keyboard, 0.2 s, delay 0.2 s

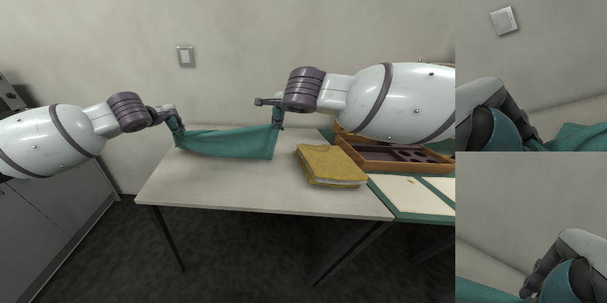R 194 250 558, 8 93 37, 19 -38 91, 0, tips 21 46 154, 31 65 156, 6 63 154. L -200 296 580, 24 89 39, 15 36 -92, 0, tips 19 -46 154, 30 -62 155, 4 -61 155. Base. Head 3 35. Camera 444, 0 57 82, 100 0 0

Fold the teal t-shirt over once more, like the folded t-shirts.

R> a1 f14 s14 L> f11 s11
